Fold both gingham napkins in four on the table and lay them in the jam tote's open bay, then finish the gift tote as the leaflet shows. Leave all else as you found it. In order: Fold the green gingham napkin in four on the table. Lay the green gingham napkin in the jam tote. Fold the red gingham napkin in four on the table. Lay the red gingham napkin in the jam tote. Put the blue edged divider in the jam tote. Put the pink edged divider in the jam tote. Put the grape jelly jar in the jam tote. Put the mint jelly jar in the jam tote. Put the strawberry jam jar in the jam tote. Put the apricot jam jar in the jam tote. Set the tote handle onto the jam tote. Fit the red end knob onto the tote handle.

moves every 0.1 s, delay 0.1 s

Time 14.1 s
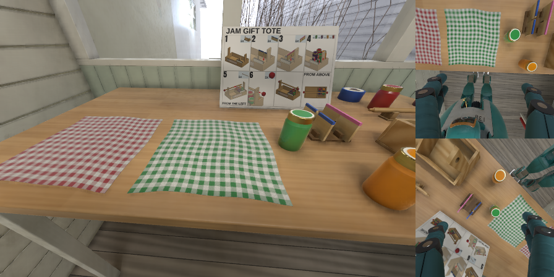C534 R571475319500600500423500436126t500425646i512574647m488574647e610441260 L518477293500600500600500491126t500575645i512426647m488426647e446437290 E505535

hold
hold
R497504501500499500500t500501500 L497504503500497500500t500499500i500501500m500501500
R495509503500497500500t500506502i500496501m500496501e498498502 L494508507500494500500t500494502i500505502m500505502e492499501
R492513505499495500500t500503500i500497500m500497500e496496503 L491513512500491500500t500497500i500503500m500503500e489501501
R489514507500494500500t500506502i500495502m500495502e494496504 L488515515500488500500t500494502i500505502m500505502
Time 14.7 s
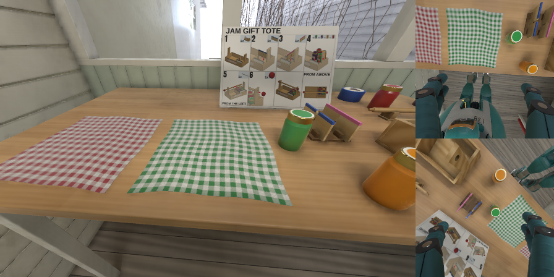C534 R570477319500600500425500434126t500427646i512573647m488573647e609441260 L517478294500600500600500496126t500573646i512427647m488427647e444437290 E505535

R487519508500493500500t500517504i500487504m500487504e493502507 L486519517500486500500t500483504i500513503m500513503
R486523509500493500500t500504499i500495499m500495499 L485523519500484500500t500495499i500505499m500505499
R485524510500492500500t500501499i500502499m500502499 L484524520500483500500t500499499i500498499m500498499
R485523510500492500500t500505500i500497500m500497500 L484523521500483500500t500495500i500504500m500504500
R485523509500492500500t500500498i500498498m500498498 L484522520500484500500t500500498i500503498m500503498
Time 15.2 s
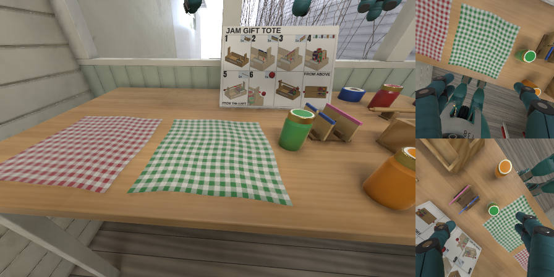C534 R563487324500600500434500425110t500437647i512564648m488564648e605443264 L509489303500600500597500523110t500563647i512436648m488436648e436442292 E505535

R485523509501491500500t500503498i500493498m500493498 L484522520501484500500t500497498i500508498m500508498
R486523509501491500500t500505498i500494498m500494498 L485522519501483500500t500495498i500507498m500507498
R486523508500492501500t500503500i500499500m500499500 L485523520500483500500t500494500i500502500m500502500
R486522508500492501500t500516501i500490502m500490502 L485522520500483500500t500502500i500502500m500502500
R486522508500492500500t500502500i500493500m500493500 L484522520500484500500t500496500i500505500m500505500
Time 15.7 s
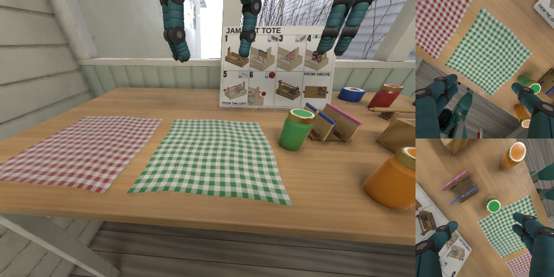C534 R554500329500600500447500415097t500443646i512557647m488557647e600449270 L501501314500600500585500552095t500556646i512444647m488444647e430448293 E505535

R485523508500492500500t500506499i500491499m500491499 L484521520500484500500t500491499i500510500m500510500
R485524507500492500500t500503499i500492499m500492499 L484522519500483500500t500489499i500508500m500508500
R485524508500491500500t500506499i500496499m500496499 L484522520501483500500t500492500
R486524509501491500500t500506500i500495500m500495500 L483521520501484500500t500494500i500508500m500508500
R486524509501492500500t500507500i500495500m500495500 L484522521500484500500t500495500i500505500m500505500
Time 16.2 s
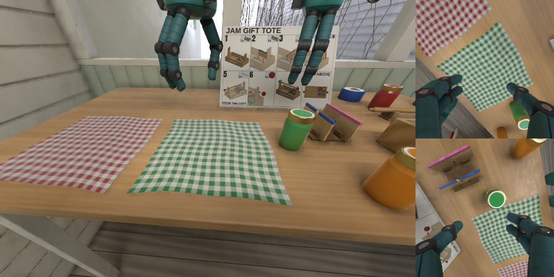C534 R546513333500600499461499408076t500453646i512546647m488546647e593456275 L492513325500600500564500576077t500547645i512453647m488453647e425454293 E505535

R486525508500492500500t500507500i500491500m500491500 L484523522500483500500t500494500i500508500m500508500
R487524508500492500500t500504500i500495500m500495500 L485523521500483500500t500493500i500505500m500505500
R487523508500492500500t500507500i500492500m500492500 L484522520501483500500t500493500i500508500m500508500
R486523509501492500500t500505500i500495500m500495500 L484523519501483500500t500497500i500503500m500503500
R486523509501492500500t500508500i500492500m500492500 L485523520500484500500t500488498i500510499m500510499
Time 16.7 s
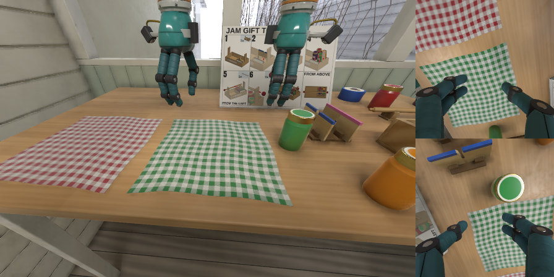C534 R539526338500600499476499403058t500462646i512537647m488537647e585463279 L483526337500600500537500593058t500538646i512463647m488463647e423461293 E505535

R487521508500492500500i500495500m500495500 L486521518500486500500t500495500i500505500m500505500
R489518507500493500500t500505500i500495500m500495500 L488518515501487500500t500496500i500505500m500505500
R491513505500495500500t500505500i500495500m500495500 L490514512501490500500t500496500i500504500m500504500
R493509503500497500500t500505499 L493509509500493500500t500496500i500505500m500505500
R496505502t500513496i500490498m500490498 L496505504500496500500t500495499i500504499m500504499
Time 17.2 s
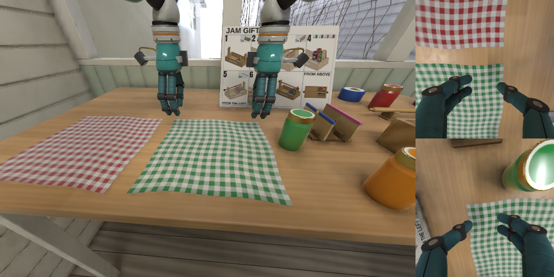C534 R532537342500600499489499401041t500471646i512529647m488529647e576469282 L476536346500600500512500599042t500530645i512471646m488471646e424467293 E505535

Rt500504499i500498499m500498499 L499502501t500487497i500511498m500511498
Rt500498501i500501500m500501500 L500500500t500497500i500502500m500502500
Ri500503501m500503501 Lt500504501i500499501m500499501
Lt500507502i500496501m500496501
hold
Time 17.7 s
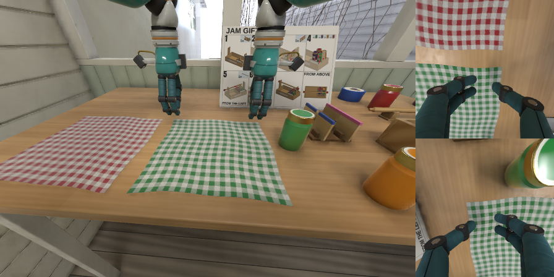C534 R531538342500600499490499400033t500475645i512525646m488525646e574470282 L475537347500600500509500600029t500523644i512477646m488477646e424468293 E505535

R500501500t500499500 L500501501
R501503501 L501504502
R502508502501499500500 L503508502
R503512502 L504512502
R504514502 L504514504
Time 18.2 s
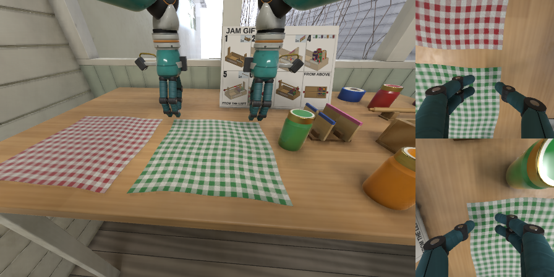C534 R532539343500600500491500400035t500474645i512526647m488526647e574471282 L476539347500600500509500600035t500527645i512475646m488475646e425469293 E505535

R505515503 L503514505
R505513502 L503512504
R504509502 L502509503
R502505502 L501505501
R501503501 L500502500
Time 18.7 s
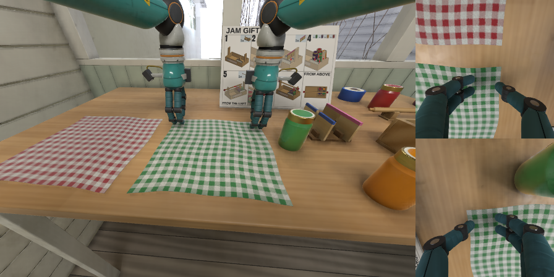C534 R534546344500600500491500400035t500474645i512526647m488526647e574475282 L477546349500600500509500600035t500527645i512475646m488475646e430473294 E505535

R500501500 L500501500
hold
hold
R500500500
R500502500 L500502500
R500503500 L500503500
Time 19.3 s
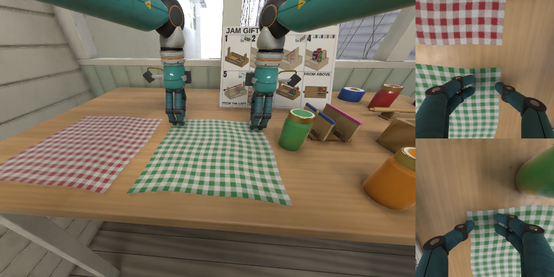C534 R534547344500600500491500400035t500474645i512526647m488526647e573475282 L477547349500600500509500600035t500527645i512475646m488475646e430473294 E505535

R500504500 L500504500
R500503500 L500503500
R500503500 L500503500
R500503500 L501503500
R500504500 L501504500
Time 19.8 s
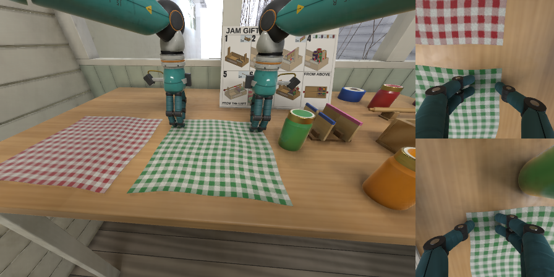C534 R534549344500600500491500400035t500474645i512526646m488526646e573476282 L477549349500600500509500600035t500527645i512475646m488475646e430474294 E505535

L500504500
R500504500 L500505500
hold
L500504500
hold
Li500499501m500499501
Ri500501501
Rm500501501
hold
Rt500503499i500498500m500498500 Lt500497499i500502500m500502500
R500503501t500510497i500493498m500493498 L500503500t500490497i500507498m500507498
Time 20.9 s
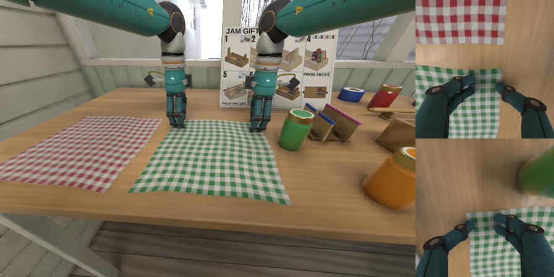C534 R534549344500600500491500400034t500473645i512525646m488525646e573476282 L477549350500600500509500600035t500527645i512475646m488475646e431475294 E505535

R500502501t500517495i500488497m500488497 Lt500484495i500512497m500512497
R500502501501500500500t500515495i500489497m500488497 L499501502t500485495i500512497m500512497
Rt500513496i500489498m500489498 L499500502t500487496i500511498m500511498
Rt500505499i500494499m500494499 L500501501t500495499i500506499m500506499
R500501500t500499502i500498501m500499501 Lt500514506i500490504m500490504
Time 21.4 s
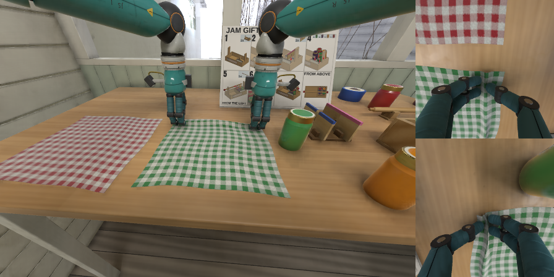C534 R534549344500600500491500400004t500491640i512512643m488512643e573476282 L477549350500600500509500600004t500509640i512488643m488488643e430475294 E505535

R500503500t500496503i500501502m500501502 L500502499m500488504
R500500500t500496503i500502502m500502502 L500500500
Rt500499501i500501501m500501501 Li500493502m500493502
Rt500500501i500500501m500500501 Li500494501m500494501
Rt500501500 Lt500503500i500493501
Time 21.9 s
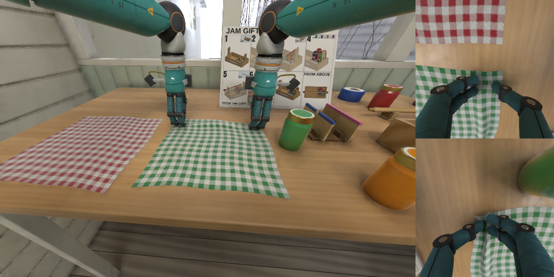C534 R534549344500600500491500400004t500489643i512511644m488511644e573476282 L478549350500600500509500600022t500521645i512482646m488481646e431475294 E505535

Rm500499500 Lt500504501i500493502
Rt500500501 Lm500495502
Rt500499501i500501501m500501501
Rt500498501 Lm500496501
Rt500498501
Rt500498501i500502501
Rt500498501m500502501 Lm500498501
Lt500501500i500497501
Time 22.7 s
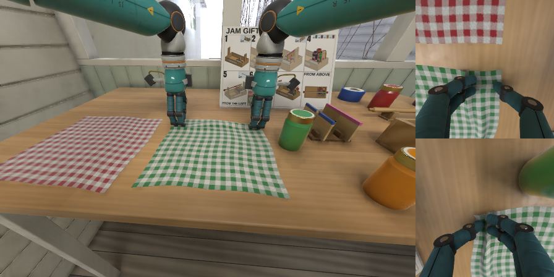C534 R534549344500600501491501400005t500489644i512511645m488511645e573476282 L478549350500600500509500600029t500523646i512478647m488477647e431475294 E505535

Rt500501500i500499500m500499500 Lt500497499i500501500m500502500
R500502500t500505498i500496499m500496499 Lt500493498i500505499m500505499
R500503500t500508497i500495498m500494498 Lt500491497i500507498m500507498
Lt500493498
R500503500t500503499i500498500m500498500 L499503501t500497500i500503500
R500503500t500501500i500499500m500499500 L500503501t500501501i500500501m500500501
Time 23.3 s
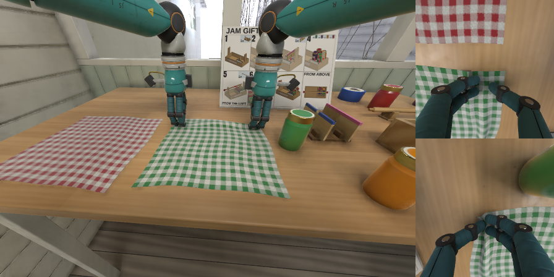C534 R534549344500600500491500400000t500493643i512508644m488507644e573476282 L478549350500600500509500600014t500515643i512484645m488483645e431475294 E505535

Rt500500501i500500501m500500501 Lt500507502i500494502m500495502
R500500501t500499501m500501501 L500500501t500508502i500492502m500494502
L500501500t500508502i500492502m500493502
R500501500t500501500i500499500 Lt500506502i500493502
Lm500495502
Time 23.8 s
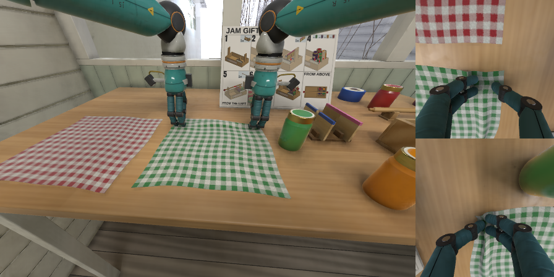C534 R534549344500600500491500400000t500492644i512509645m488508645e573476282 L478549350500600500509500600025t500522645i512480646m488480646e431475294 E505535

Rm500499500 Lt500502500m500495501
Li500495501
Lt500499500i500498501m500499501
R500502500t500509496i500493497m500493497 Lt500495500i500504500m500504500
R500503500t500519489i500485493m500485493 L500503500m500505500
Rt500527482i500478488m500479488 L500504500t500495500i500505500m500506500
Lt500495500i500505500m500505500
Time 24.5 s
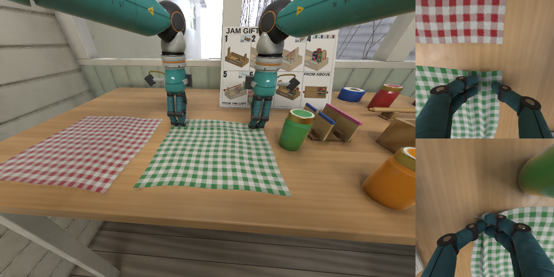C534 R534549344500600501491501400000t500494643i512507645m488505644e573476282 L478549350500600500509500600021t500519646i512481647m488481647e431475294 E505535

R501504501t500525484m500483490 Lt500495500i500504500m500505500
Rm500484491 Lt500495500i500504500m500505500
Lt500495500i500504500m500505500
Lt500495500i500504500m500505500
L499504500t500495500i500504500m500504500
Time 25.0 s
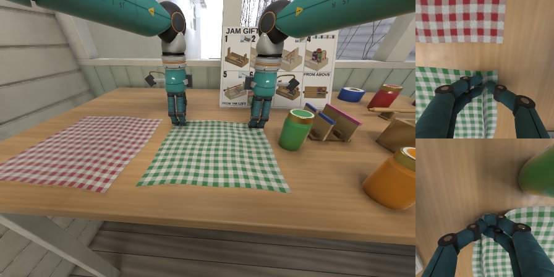C534 R534549344500600500491500400000t500496642i512507644m488502643e573476282 L478549350500600500509500600007t500512645i512488646m488489646e431475294 E505535

Lt500495500i500504500m500504500
Lt500495500i500504500m500504500
Lt500495500i500504500m500505500
Ri500479489 Lt500500499i500504500m500505500
Lt500501499i500505500m500501499
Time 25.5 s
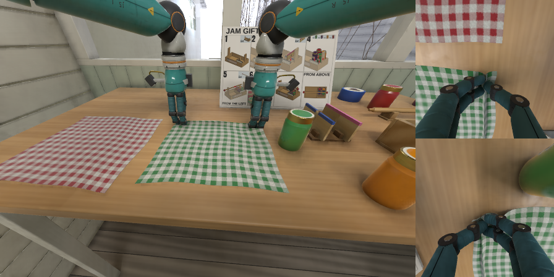C534 R534549344500600500491500400000t500496642i512507644m488502643e573476282 L478549350501600501509499600000t500507646i512493647m488493647e431475294 E505535

Li500505500m500500499
Li500505500
Lt500491496i500506497m500507497
Lt500479489i500514492m500517492
Lt500469480i500522486m500524487
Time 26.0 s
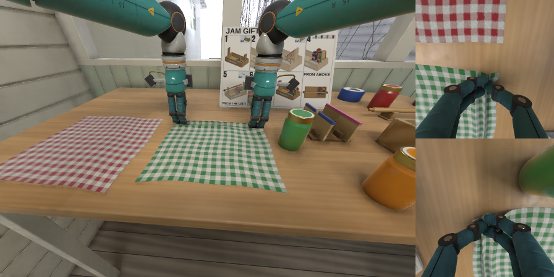C534 R534549344500600501491500400000t500496642i512507644m488502643e573476282 L478549350500600500509500600000t500508645i512497646m488495646e431475294 E505535

Lt500470480i500523486m500523487
hold
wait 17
R501500500 L499500499
R501496499 L499497498
R500493499 L499493498
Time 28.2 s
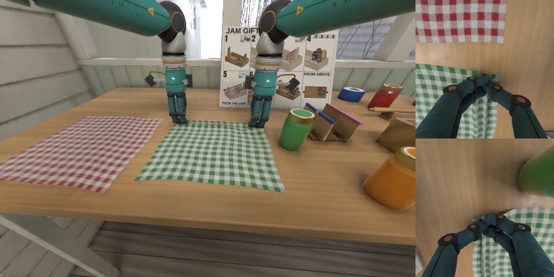C534 R534549344500600500491500400000t500496642i512507644m488502643e573476282 L478549349500600500509500600000t500506644i512497646m488497645e431475294 E505535

R500491498 L499491498
R500491497 L498492498499500500500
R501492498 L498494498
Ri500478489 L499497499
hold
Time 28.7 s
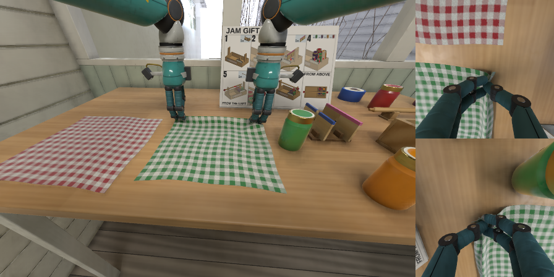C534 R534544343500600501491501400000t500496642i512507644m488502643e575473281 L477544348500600500509500600000t500506644i512497646m488497645e429472294 E505535

hold
hold
hold
hold
hold
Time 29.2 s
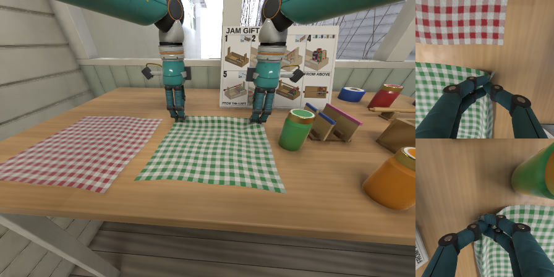C534 R534544343500600501491501400000t500496642i512507645m488502643e575473281 L477544348500600499509500600000t500506644i512497646m488497645e429472294 E505535

hold
hold
hold
hold
hold
hold
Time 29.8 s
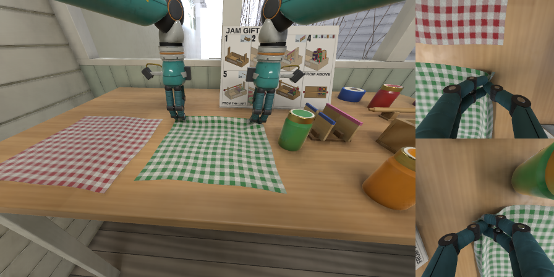C534 R534544343500600501491501400000t500496642i512507645m488502643e575473281 L477544348500600499509501600000t500506644i512497646m488497645e429472294 E505535

hold
R500500500
hold
hold
hold
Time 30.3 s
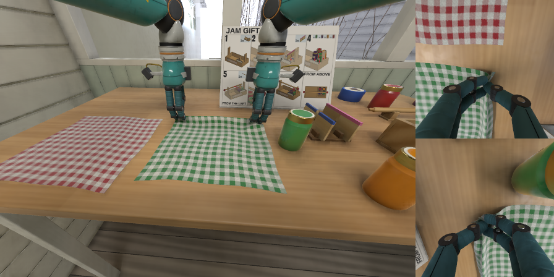C534 R534544343500600500491500400000t500496642i512507645m488502643e575473281 L477544348500600499509501600000t500506644i512497646m488497645e429472294 E505535

hold
hold
hold
hold
hold
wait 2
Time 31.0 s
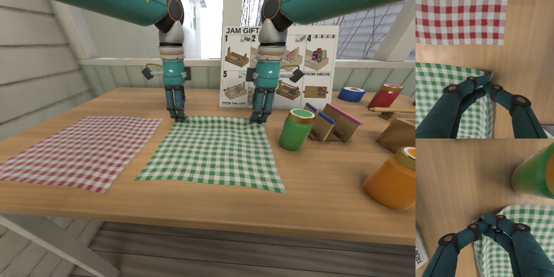C534 R534544343500600500491500400000t500496642i512507645m488502643e575473281 L477544348500600499509501600000t500506644i512497646m488497645e429472294 E505535

hold
hold
hold
hold
hold
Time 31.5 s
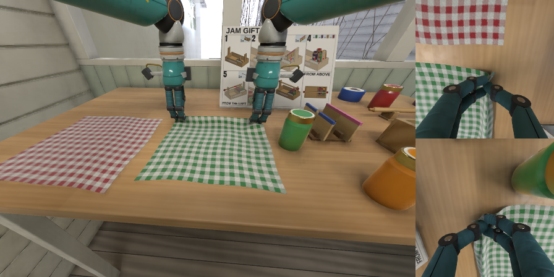C534 R534544343500600500491500400000t500496642i512507645m488502643e575473281 L477545348500600499509501600000t500506644i512497646m488497645e429472294 E505535

hold
hold
hold
hold
hold
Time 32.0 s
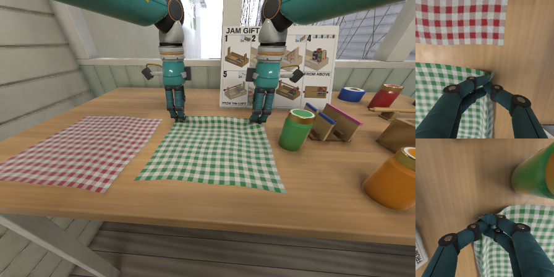C534 R534544343500600500491500400000t500496642i512507645m488502643e575473281 L477545348500600499509501600000t500506644i512497646m488497645e429472294 E505535

hold
hold
hold
hold
hold
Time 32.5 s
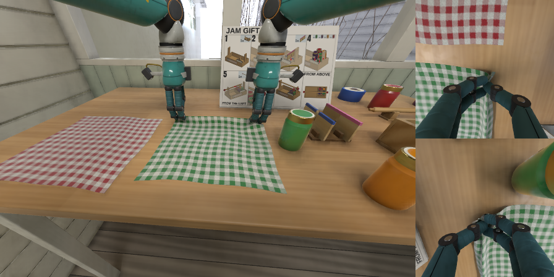C534 R534544343500600500491500400000t500496642i512507645m488502643e575473281 L477545348500600499509501600000t500506644i512497646m488497645e429472294 E505535

hold
hold
hold
hold
Rm500483491
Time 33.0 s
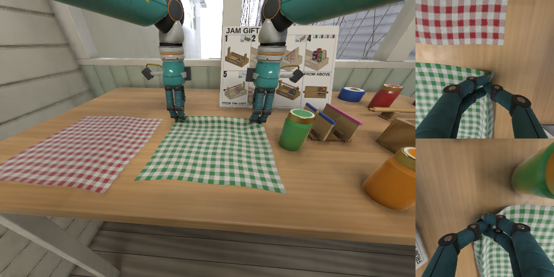C534 R534544343500600500491500400000t500496642i512507645m488502643e575473281 L477545348500600499509501600000t500506644i512497646m488497645e429472294 E505535

hold
hold
hold
hold
hold
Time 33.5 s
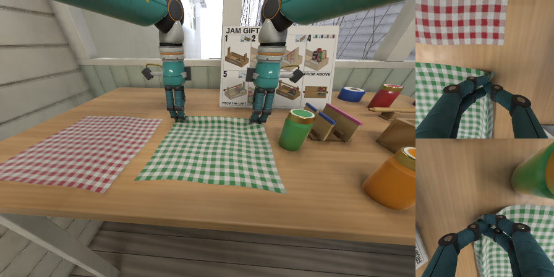C534 R534544343500600500491500400000t500496642i512507645m488502643e575473281 L477545348500600499509501600000t500506644i512497646m488497645e429472294 E505535

hold
hold
hold
hold
hold
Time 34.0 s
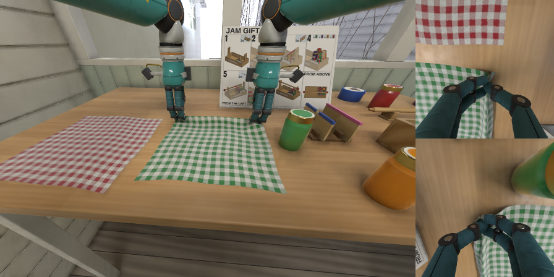C534 R534544343500600500491500400000t500496642i512507645m488502643e575473281 L477545348500600499509501600000t500506644i512497646m488497645e429472294 E505535

hold
hold
hold
hold
hold
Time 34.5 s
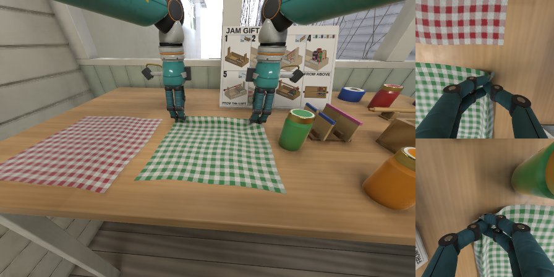C534 R534544343500600500491500400000t500497642i512507645m488502644e575473281 L477545348500600499509501600000t500506644i512497646m488497645e429472294 E505535

hold
hold
hold
hold
hold
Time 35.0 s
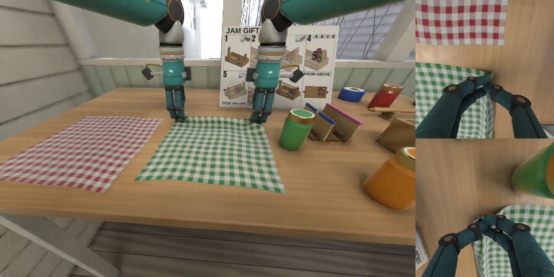C534 R534544343500600500491500400000t500497642i512507645m488502644e575473281 L477545348500600499509501600000t500506644i512497646m488497645e429472294 E505535

hold
hold
hold
hold
hold
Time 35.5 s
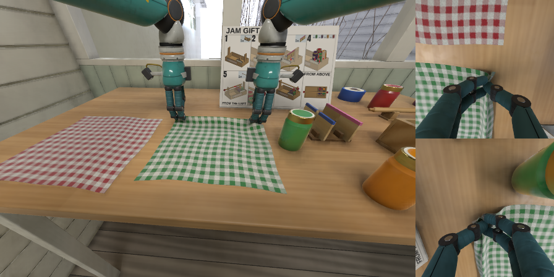C534 R534544343500600500491500400000t500497642i512507645m488502644e575473281 L477545348500600499509501600000t500506644i512497646m488497645e429472294 E505535

hold
hold
hold
hold
hold
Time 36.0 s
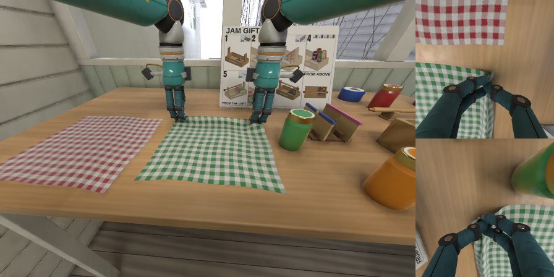C534 R534544343500600500491500400000t500497642i512507645m488502644e575473281 L477545348500600499509501600000t500506644i512497646m488497645e429472294 E505535

hold
hold
hold
hold
hold
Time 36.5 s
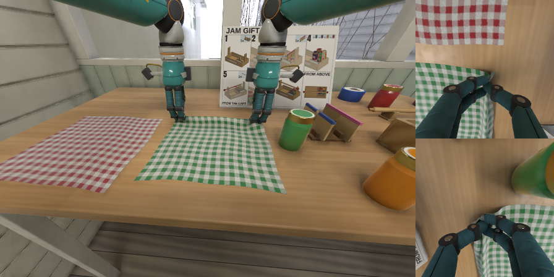C534 R534544343500600500491500400000t500497642i512507645m488502644e575473281 L477545348500600499509501600000t500506644i512497646m488497645e429472294 E505535

hold
hold
hold
hold
hold
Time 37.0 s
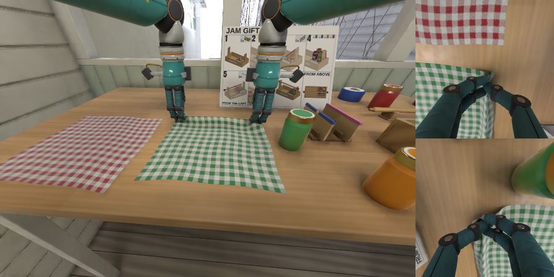C534 R534544343500600500491500400000t500497642i512507645m488502644e575473281 L477545348500600499509501600000t500506644i512497646m488497645e429472294 E505535

hold
hold
hold
hold
R500497498 L500496498
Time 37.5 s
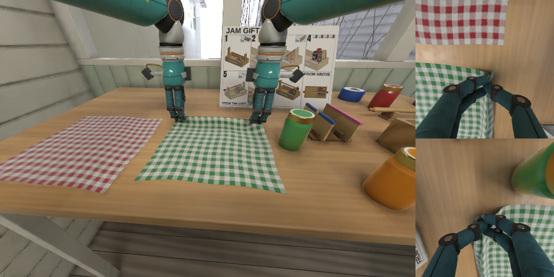C534 R534544343500600500491500400000t500497642i512507645m488502644e575473281 L477545348500600499509501600000t500506644i512497646m488497645e429472294 E505535

R500493496501500500500 L500492496501500500500
R500488494502500500500 L500488494502500500500
R499486492502501499500 L499487492503500500500
R498486490502500499500 L499485489503500500500
R499486488502500500500 L498484487503500500500
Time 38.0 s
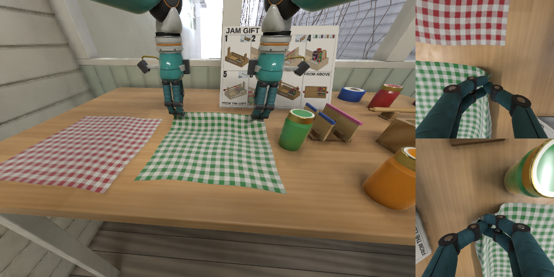C534 R534539340501600503491503400000t500497642i512507645m488502644e579470281 L477539345500600503509497600000t500506644i512497646m488497645e424469293 E505535

R499486486503500500500 L499485486503500500500
R499487485503500500500 L499487485503500500500
R498490484503500500500 L498490484503500500500
R498491484504500500500 L498491483504500499500
R498492482504500499500 L497492482505500499500
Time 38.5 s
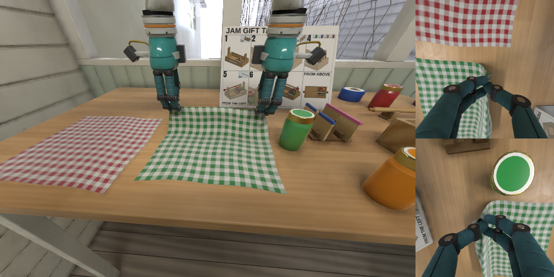C534 R533532332501600510491510401000t500497642i512507645m488502644e587466278 L476532337500600510509490599000t500506644i512497646m488497645e415464291 E505535

R498493480504500499500 L497493480505500500500
R498494479505500499500 L497495479504500500500
R498495479505500500500 L498496479504500499500
R497498479505500500500 L498498480505500499500
R497500480505500500500 L497500480505500500500
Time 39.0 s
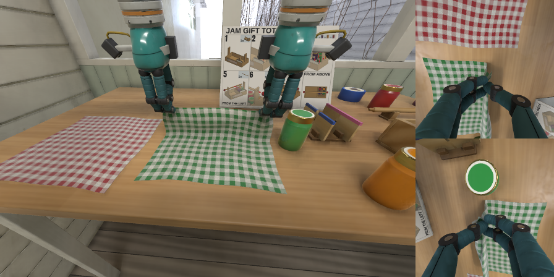C534 R532529321502598519491519402000t500497642i512507645m488502644e595462274 L475529326502598519509481598000t500506644i512497646m488497645e406460288 E505535

R497503481505500499500 L498503479505500500500
R497505481505500499500i500478488 L498506479505500500500
R499507480505500500500 L497508479505500499500
R499508480505500500500 L497509480505500499500
R499509480505500499500 L498510481505500500500
